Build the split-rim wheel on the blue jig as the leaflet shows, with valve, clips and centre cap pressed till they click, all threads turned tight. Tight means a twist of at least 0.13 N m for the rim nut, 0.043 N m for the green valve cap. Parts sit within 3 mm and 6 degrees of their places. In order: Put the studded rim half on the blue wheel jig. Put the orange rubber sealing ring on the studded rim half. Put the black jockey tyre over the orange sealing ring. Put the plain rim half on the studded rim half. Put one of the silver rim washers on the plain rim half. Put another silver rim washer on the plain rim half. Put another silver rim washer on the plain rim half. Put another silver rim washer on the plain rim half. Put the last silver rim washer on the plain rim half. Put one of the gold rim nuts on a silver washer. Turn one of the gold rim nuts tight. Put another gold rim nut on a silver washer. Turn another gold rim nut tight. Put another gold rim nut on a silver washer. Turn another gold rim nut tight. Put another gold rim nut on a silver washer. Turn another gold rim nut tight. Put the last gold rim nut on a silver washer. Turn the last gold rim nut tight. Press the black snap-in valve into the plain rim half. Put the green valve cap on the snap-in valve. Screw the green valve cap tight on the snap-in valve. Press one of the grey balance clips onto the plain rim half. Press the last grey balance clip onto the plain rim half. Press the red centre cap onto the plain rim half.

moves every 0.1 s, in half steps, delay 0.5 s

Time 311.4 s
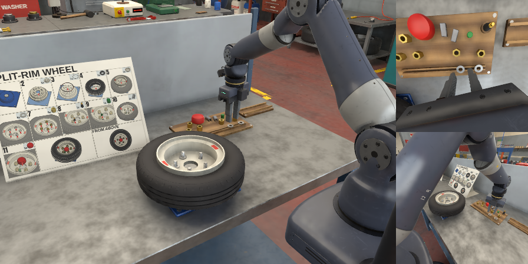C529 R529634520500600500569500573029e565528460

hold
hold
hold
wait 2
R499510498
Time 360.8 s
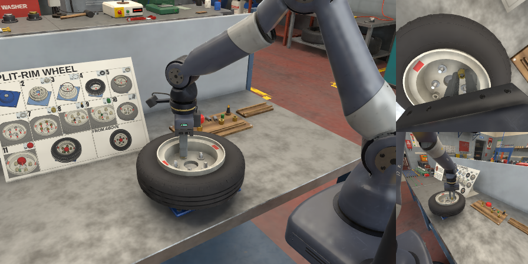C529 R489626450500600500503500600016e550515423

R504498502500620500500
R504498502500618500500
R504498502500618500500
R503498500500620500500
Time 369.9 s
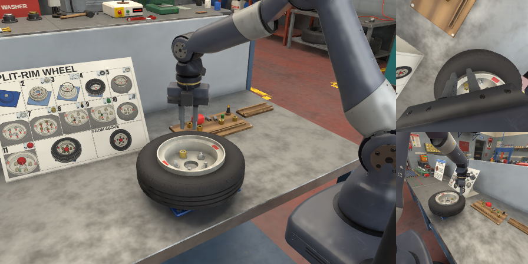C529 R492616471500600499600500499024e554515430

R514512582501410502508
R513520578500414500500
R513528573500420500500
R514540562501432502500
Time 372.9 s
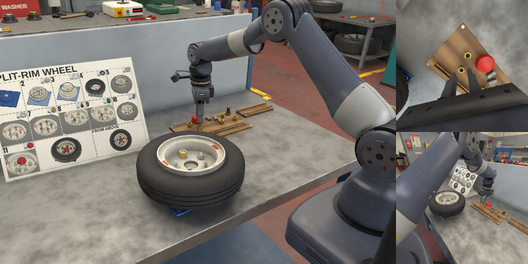C529 R500633515500600500489500599026e550537458

R503516500
R503514500
R502512499
R502506499
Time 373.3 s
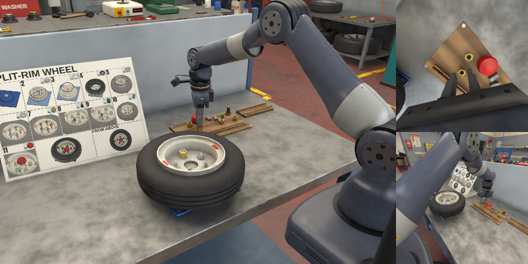C529 R500637515500600500489500599026e549538459

hold
R503498500500500500474
hold
hold
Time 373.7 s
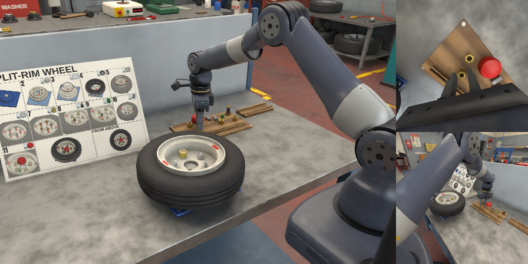C529 R500640515500600500489500599026e549540459

hold
hold
hold
R499474496501498502500
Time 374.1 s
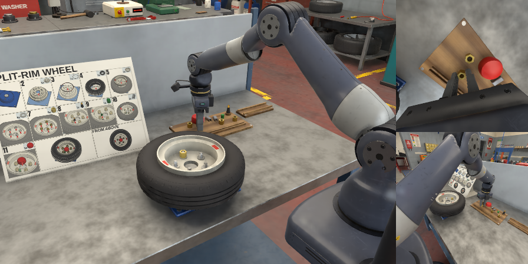C529 R500641515500600500489500599017e549540460

R498448491501494502500
R499426476500480500500
R500418460499462498500
R499422438500444500500
R497438420500430500500
R496452405500420500500
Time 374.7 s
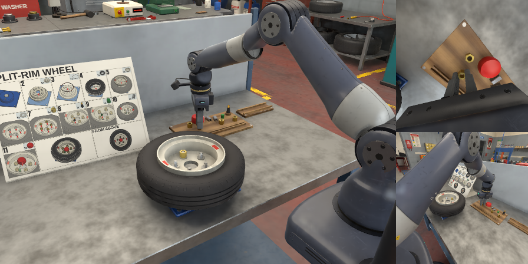C529 R500637514500600500487500599016e549539459

R497464400500414500500
R496476398499412498500
R493484395499412498500
R495488394498412501500
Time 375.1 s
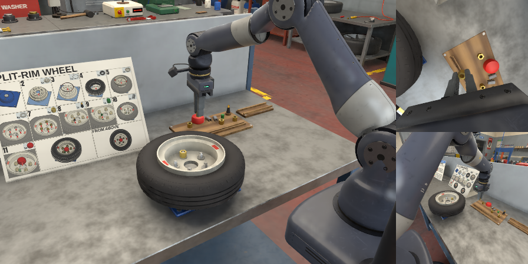C529 R499621504500600501456499590016e552528451

R496490392498410501500
R494494396500410500500
R493500398500412500500
R492504400498414501500
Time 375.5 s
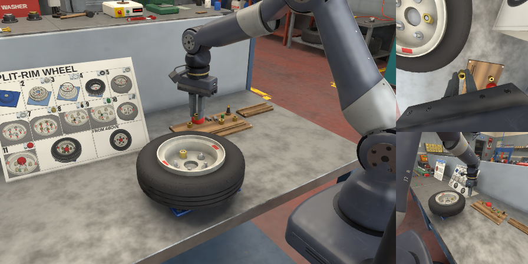C529 R498615482500600501410500544016e556517437

R495504404497418500500
R496504408500424500500
R499506416500430500500
R500510437498446501500
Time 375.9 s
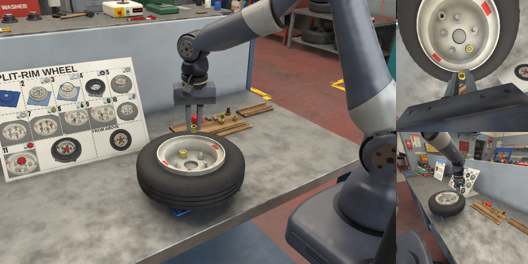C529 R496614456500600501404500470016e559510423

R501514462498466501500
R502510483499484498500
hold
hold
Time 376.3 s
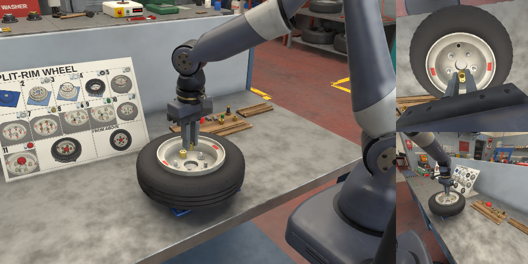C529 R494615436500600501437500422016e560508414

hold
hold
hold
hold
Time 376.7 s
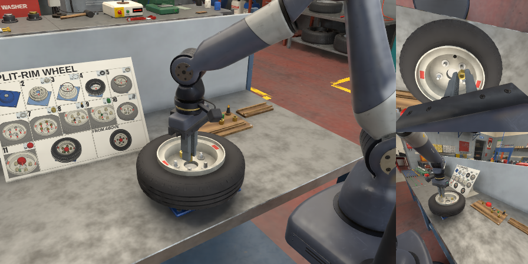C529 R494617431500600500451500413016e559508413

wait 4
R503510500
R504522499
R504524499
R503520498
R502512499
hold
hold
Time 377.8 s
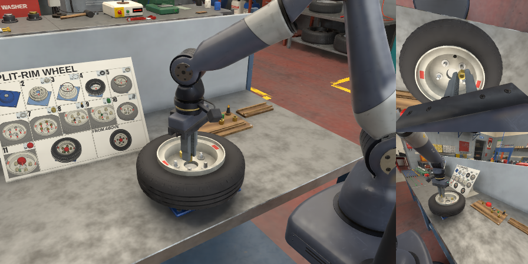C529 R494618431500600500450500413016e558508413

hold
hold
R503498500
hold
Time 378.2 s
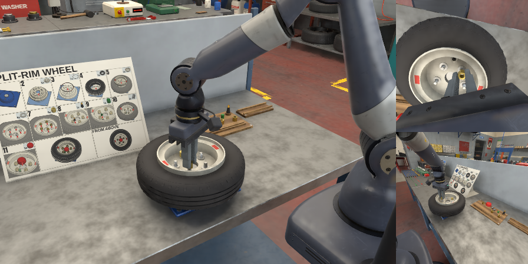C529 R494623431500600500450500413016e556509413

hold
R503506500
R504512502
R502514503
R501512502
R503508500
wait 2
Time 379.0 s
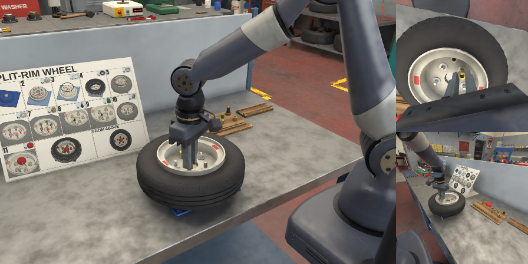C529 R495624431500600500450500413016e556510413

R504502502500546500500
R502502503500592500500
R504502502500610500500
R504502502501610502500
R503502500500612500500
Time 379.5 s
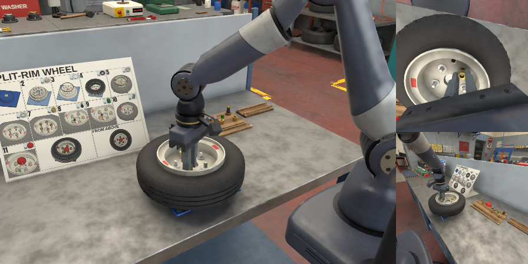C529 R494625431500600500450500413016e555510414

R503502500500612500500
R503502500500612500500
R503502500500612500500
R502502503500612500500
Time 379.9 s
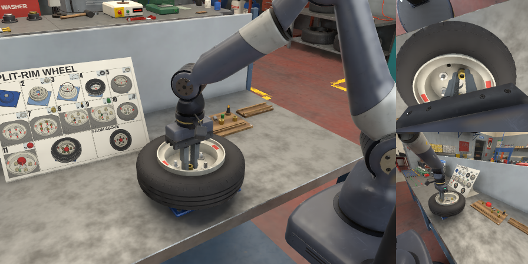C529 R494625431500600500413500451016e555510414

R502502503499612498500
R502502503499612498500
R502502503500612500500
R502502503500612500500
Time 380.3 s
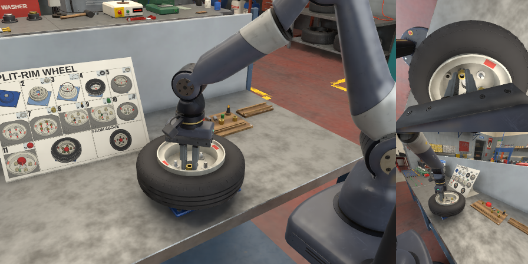C529 R494626431499600500405499532016e555510414

R503502500500610500500
R504500502500612500500
R504500502500612500500
R504502502500612500500
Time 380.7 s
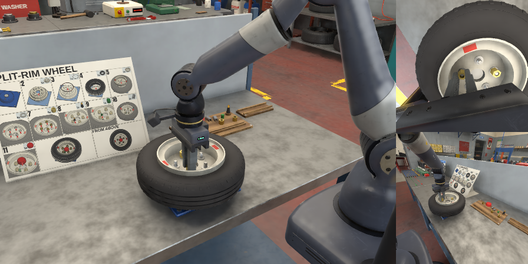C529 R494626431500600500470500596016e555510414

R503502500500612500500
R503502500500612500500
R503502500500610500500
R503502500500612500500
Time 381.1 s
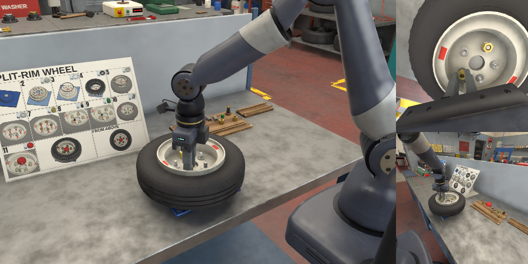C529 R494626431500600500542500591016e555510414

R503502500500612500500
R503502500500610500500
R503502500500610500500
R503502500500610500500
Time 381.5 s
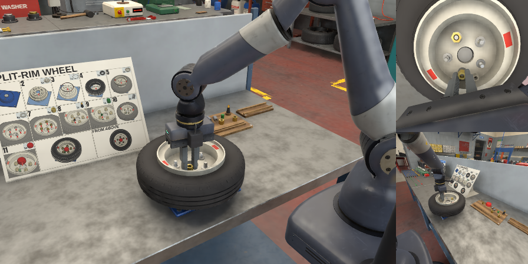C529 R494626431500600500595500530016e555510414

R503502500500612500500
R503502500500612500500
R503504500500604500515
R503504500500564500507
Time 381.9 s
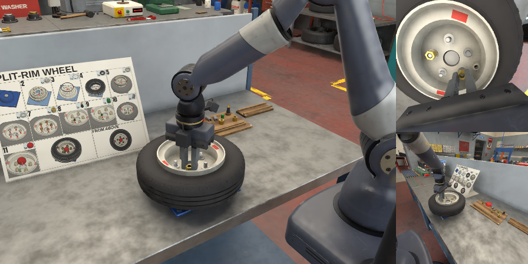C529 R494626432500600500586500449016e555510414

hold
hold
R503498500498492501500
R503498500498450501500
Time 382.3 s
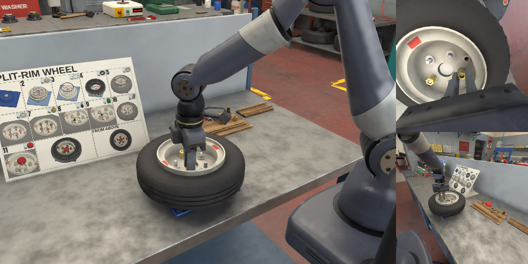C529 R494626431500600500520500402016e555510414

R501498502500406500500
R502498499500386500500
R502498499500382500500
R503498500501380502500
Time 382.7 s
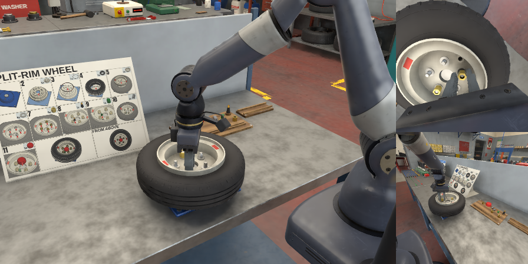C529 R495627431500600500492500400023e554511414

R503498500501380502500
R503498500500382500500
R503498500499380498500
R501498502500380500500
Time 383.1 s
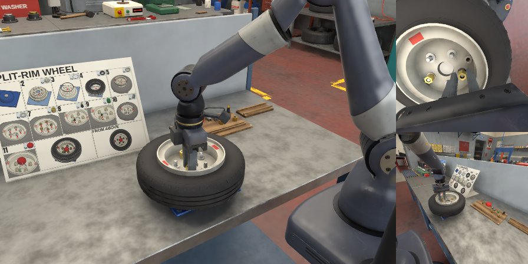C529 R494626431500600499557499418023e554511414

R501498502500382500500
R503498500500382500500
R503500500500382500500
R501498502500380500500
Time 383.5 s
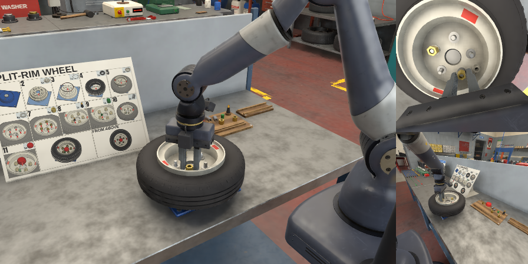C529 R494626431500600500599500483023e555510414

R501498502500380500500
R503498500500382500500
R503498500500382500500
R503498500500380500500
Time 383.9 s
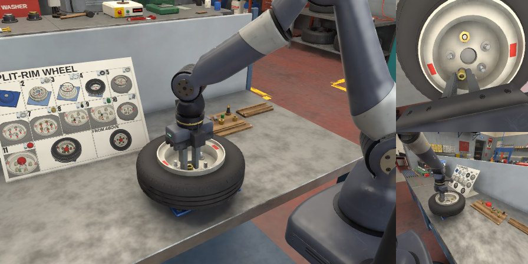C529 R494626431500600500575500567023e554510414

R503498500500382500500
R503498500500380500500
R500498500500380500500
R500498500500382500500
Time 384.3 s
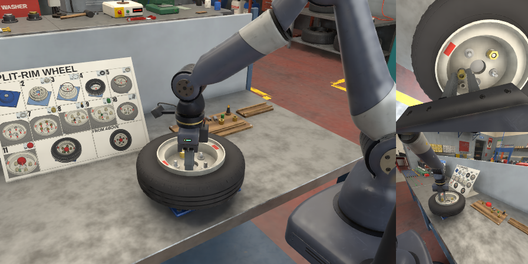C529 R494626431500600500494500600023e555510414

R503500500500380500500
R504500502500380500500
R504498502500390500488
R503498500498430501500
